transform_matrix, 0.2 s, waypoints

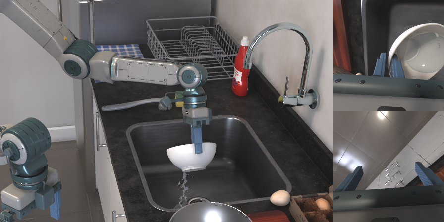R 725 -239 1085, 0 0 -100, 0 100 0, 110. L 780 353 975, 30 -30 -91, -64 64 -42, 11. Camera 1368 -842 1847, -44 75 -49, 85 52 4
right matrix: -1.000 0.000 -0.003 0.725 0.000 1.000 -0.002 -0.239 0.003 -0.002 -1.000 1.085; gripper: 0.110
left matrix: -0.708 -0.640 0.297 0.780 -0.706 0.644 -0.296 0.353 -0.001 -0.419 -0.908 0.975; gripper: 0.011

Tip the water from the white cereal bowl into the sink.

right matrix: -1.000 0.000 -0.001 0.724 0.000 1.000 -0.002 -0.239 0.001 -0.002 -1.000 1.085
left matrix: -0.708 -0.624 0.330 0.779 -0.706 0.627 -0.330 0.354 -0.001 -0.466 -0.885 0.981; gripper: 0.000
